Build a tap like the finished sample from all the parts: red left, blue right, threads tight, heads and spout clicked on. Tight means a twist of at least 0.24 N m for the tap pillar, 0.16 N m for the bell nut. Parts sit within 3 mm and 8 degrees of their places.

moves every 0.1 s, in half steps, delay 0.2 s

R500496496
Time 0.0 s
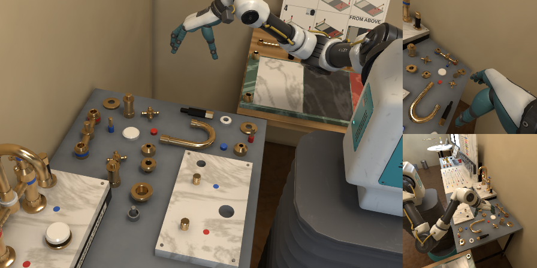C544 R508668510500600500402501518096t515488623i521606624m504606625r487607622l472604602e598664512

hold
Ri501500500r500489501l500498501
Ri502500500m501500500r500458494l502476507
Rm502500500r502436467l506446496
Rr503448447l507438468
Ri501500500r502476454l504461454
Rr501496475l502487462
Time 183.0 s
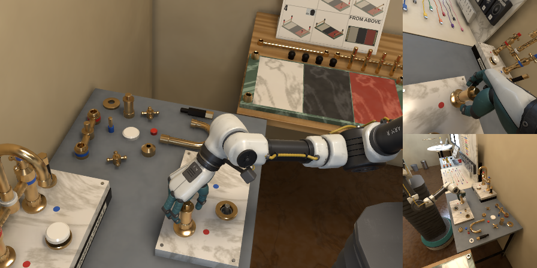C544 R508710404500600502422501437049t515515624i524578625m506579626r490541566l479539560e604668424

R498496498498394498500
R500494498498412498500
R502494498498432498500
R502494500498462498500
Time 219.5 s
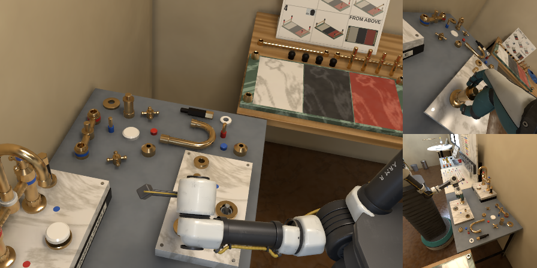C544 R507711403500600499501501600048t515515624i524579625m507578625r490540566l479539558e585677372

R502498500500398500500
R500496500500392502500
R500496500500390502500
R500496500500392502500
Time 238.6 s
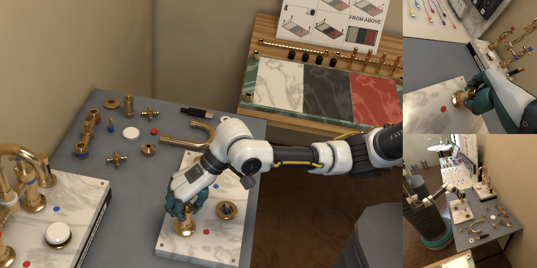C544 R508710402500600500411500455020t514530624i522562625m504567626r488558622l473560609e608672419

hold
hold
R496498502502514500500
R496498502502524500500t510534484
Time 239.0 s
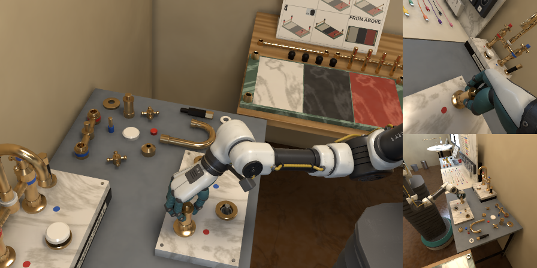C544 R508710402500600499408500460019t513530624i522561625m504567626r488558622l473560609e608672419

R496498502502520500500
hold
hold
hold
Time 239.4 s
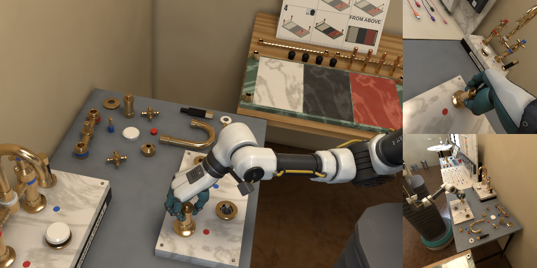C544 R508710402500600500405500469019t513530623i523560625m504568626r488558622l473560609e609673416

Rt503531486i497482493m500481493r500498500l500498500
Rt494521491m501481493r501493497
R500496510502502498500t492516493i499485494m501487496r500495498
R502496512i500484493m501487495r500496498l500498500
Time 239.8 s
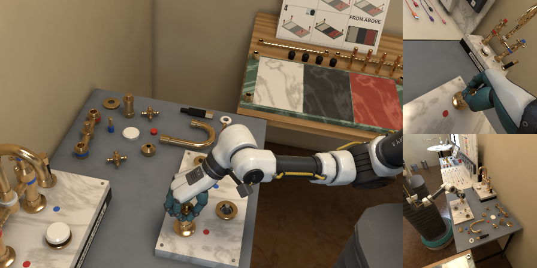C544 R508711401500600499405499470000t528548617i521556624m503565625r488558622l473560609e609674415

hold
Rt493508496i500488495m501490496r501500500l500501501
Rt490489504i502502500m501502499r500509501l499512502
Rt489467508i502520502m500513500r499520502l498520501
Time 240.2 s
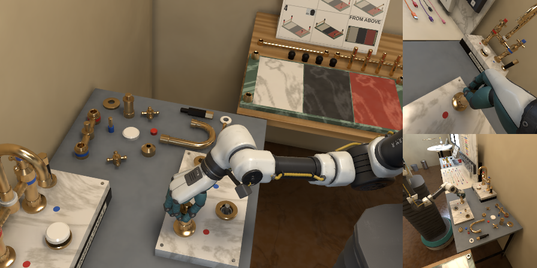C544 R507710401500600499405500470000t528552617i519555624m503563625r487555621l472557609e609674414

Rt489462508i501526502m500518500r499524501l500524499
Rt487458505i501526500m500517500r500518500
Rt490475500i500512500m501509500r501510499l502509498
Rt496492500l501503499
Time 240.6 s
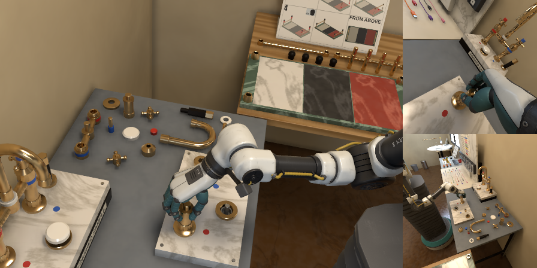C544 R508710402500600501404500471029t522528624i521571626m503574625r487572623l471575611e609674415

Rt500502500i500499500
Rr500501500
hold
hold
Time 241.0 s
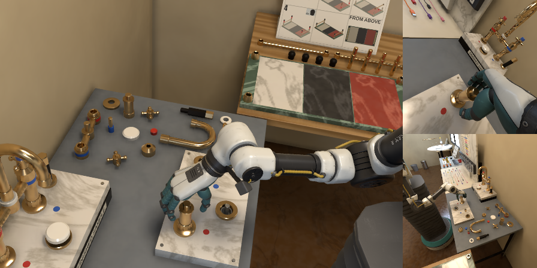C544 R508710403501600500404501471060t514508624i521583625m504582625r488582622l472584609e609674415

Rt500501500
hold
hold
hold
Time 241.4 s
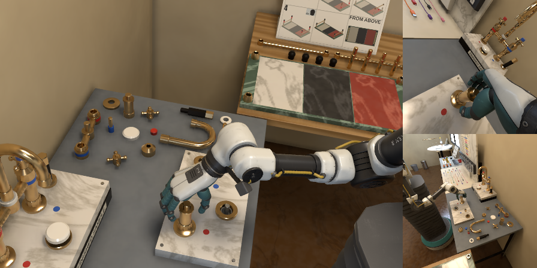C544 R508710403500600500404500471057t515511624i521582625m504583625r488583622l472584609e609674415

R500498496
R498498496
hold
hold
hold
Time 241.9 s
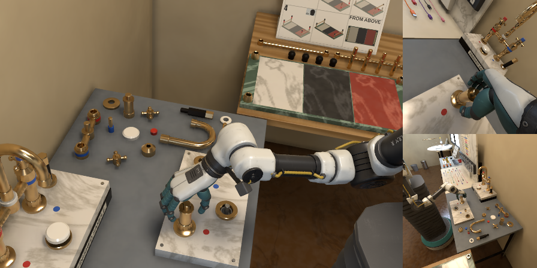C544 R508710403500600500404501471056t515511624i521582625m504583625r488583622l472584609e608674415

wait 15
R500488498
R502476498
R500452500
R502436502500502500500
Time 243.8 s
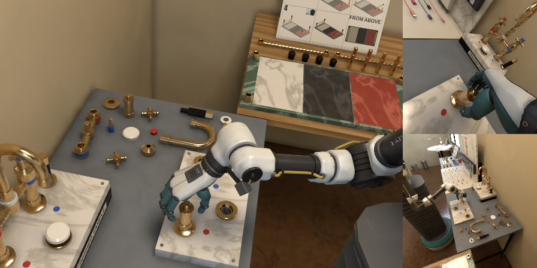C544 R508709403501600500404501471056t515511624i521582625m504583625r488583622l472584609e608674415

R508430506500512500500
R516438510500522500500
R522458514500530500500
R526478516500536500500
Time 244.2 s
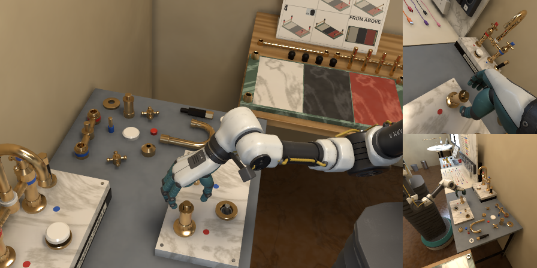C544 R509698404500600500403500476056t515511624i521582625m504583625r488583622l472584609e607671421

R530492516500536500500
R532492516500536500500
R530490518500536500500
R528490518500536498500
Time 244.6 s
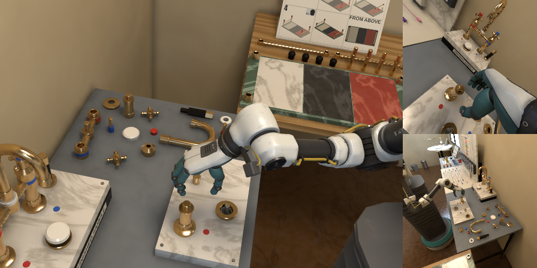C544 R514694407500600500400500499056t515511624i521582625m504583625r488583622l472584609e612669424

R526490518502536498500
R526490516502536500500
R524490514500532500500
R520492512500528498500
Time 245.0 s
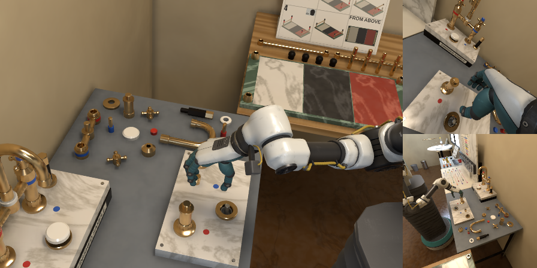C544 R520692411500600500403500524056t515511624i521582625m504583625r488583622l472584609e617669424

R514494508502522498500
R508496504502514500500
R502496500500506500500
hold
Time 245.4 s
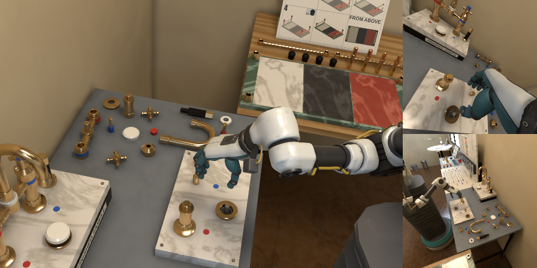C544 R523691414500600500409500541056t515511624i521582625m504583625r488583622l472584609e619670421

hold
hold
hold
B500499501
B498495505
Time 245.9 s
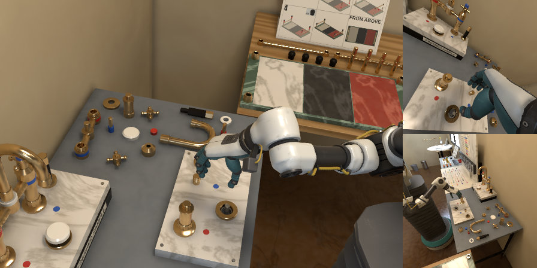C544 R524691414500600499409501542056t515511624i521582625m504583625r488583622l472584609e619670421

B496489511
B495483516
B494477520
B492472525
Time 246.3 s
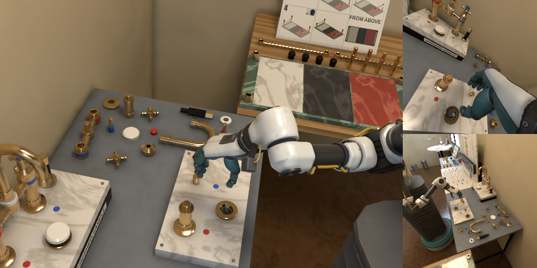C544 R522691415500600500409500540056t515511624i521582625m504583625r488583622l472584609e619670424

B491468530
B491465533
B490462535
B489460537
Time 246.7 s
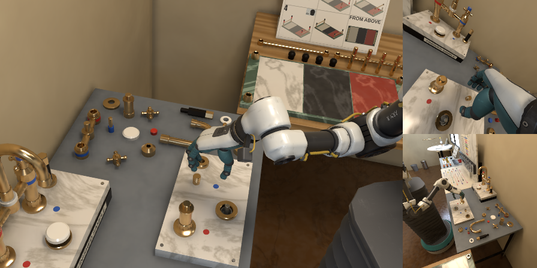C544 R519691421500600499406501533056t515511624i521582625m504583625r488583622l472584609e614670436

B489459538
B489459538
R500498496 B489459538
B489461536
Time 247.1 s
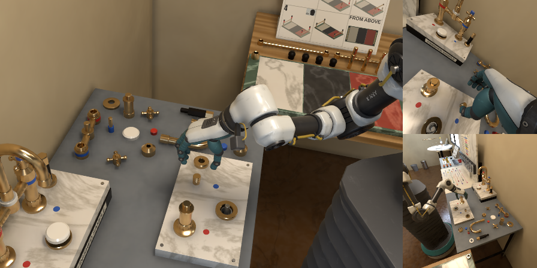C544 R512691427500600499402501522056t515511624i521582625m504583625r488583622l472584609e605670452

B490464533
B491467531
B492471527
B493475523
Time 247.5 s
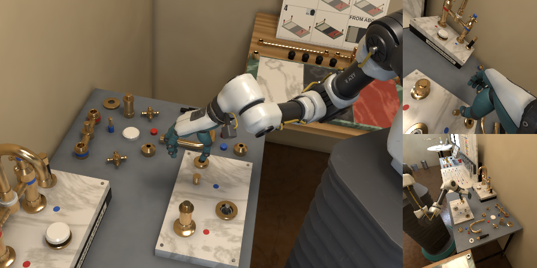C544 R506691432500600499401500511056t515511624i521582625m504583625r488583622l472584609e596670467

B494481518
B496486513
B498492507
hold
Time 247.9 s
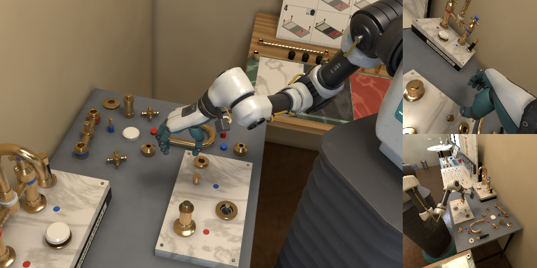C544 R502691435501600499400501505056t515511624i521582625m504583625r488583622l472584609e588670476

hold
hold
hold
hold
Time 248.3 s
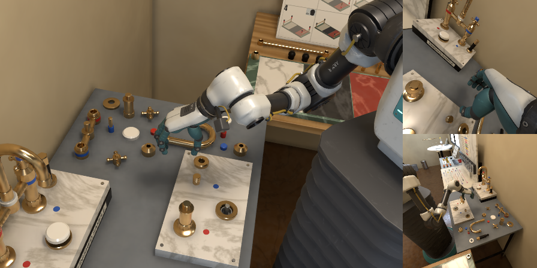C544 R501691435500600500400500504056t515511624i521582625m504583625r488583622l472584609e587671478

hold
hold
hold
hold
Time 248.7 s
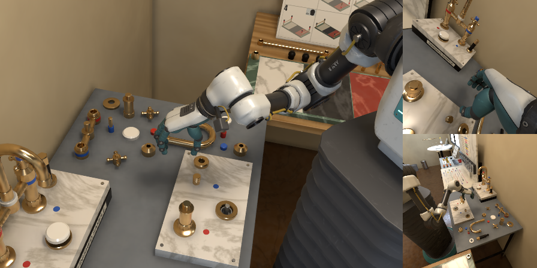C544 R501691435501600499400501504056t515511624i521582625m504583625r488583622l472584609e587670479

Ri500501500
Rt500496501i499506501m500492497r500496499
Rt500488501i497514501m500477485r500481492l502487500
Rt500481500i495518500m501463463r502460471l505465489
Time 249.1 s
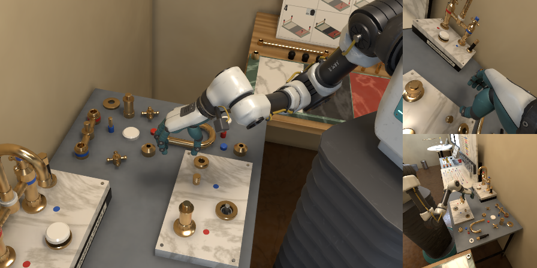C544 R501691435500600500400501504057t515511624i521583625m504582625r488583622l472584609e587670479

Rt500481498i495517498m502471457r502463454l506455465
Rm502485469r503478455l504469454
hold
Rm500499494r500500490l500500486
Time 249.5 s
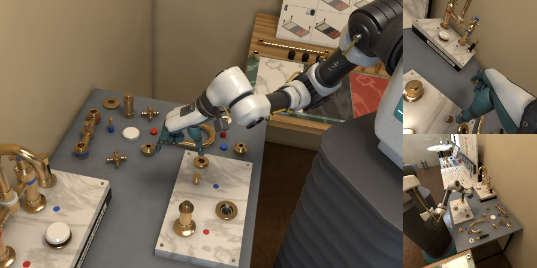C544 R501691435500600500400501504066t515493625i517601625m505547592r489545594l477550597e587670479

Rm500500495r500501497l501501495
Rl500501497
Rr500500499
Rl500500498
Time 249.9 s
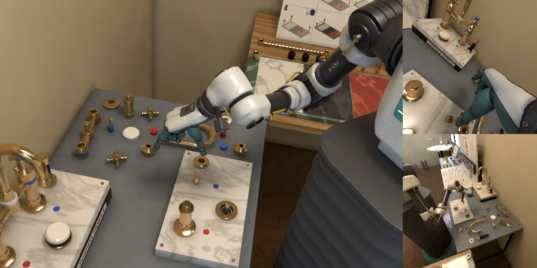C544 R501691435501600500400501504072t515488623i515606624m506544576r490540567l478538563e587670479

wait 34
R492498502500502500500t500508502i500486502
R480500510500506500500t500512502i500482502
R462500522500514500500t500512501i500484501
R444498532500520500500t500511500i500496500
